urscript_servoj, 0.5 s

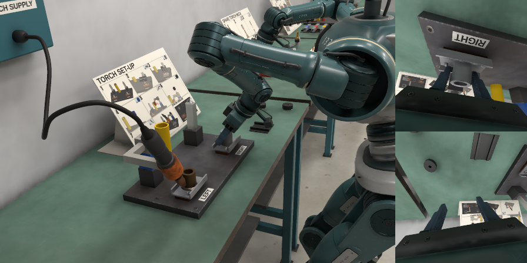R joints 118 72 -111 128 -96 70 -137, 428 -259 1045, 41 11 -91, -26 97 0, 69. L joints 109 14 -128 124 50 -67 122, 421 49 918, 58 -2 -82, 3 100 0, 48. Torso joints 410. Base. Camera -2 1069 1460, 41 -81 -42, -91 -42 -7
servoj([2.0662, 1.2490, -1.9394, 2.2421, -1.6812, 1.2301, -2.3897]) # right
rq_move(94) # right
servoj([1.8950, 0.2424, -2.2318, 2.1644, 0.8704, -1.1695, 2.1378]) # left
rq_move(144) # left
set_torso([0.410])
set_base([0.000, 0.000, 0.0000])

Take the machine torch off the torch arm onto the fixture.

servoj([2.0674, 1.2484, -1.9385, 2.2417, -1.6794, 1.2315, -2.3898]) # right
servoj([1.9992, 0.2786, -2.1822, 2.2060, 0.9863, -1.1621, 2.0781]) # left
rq_move(143) # left
set_base([0.000, 0.000, -0.0001])
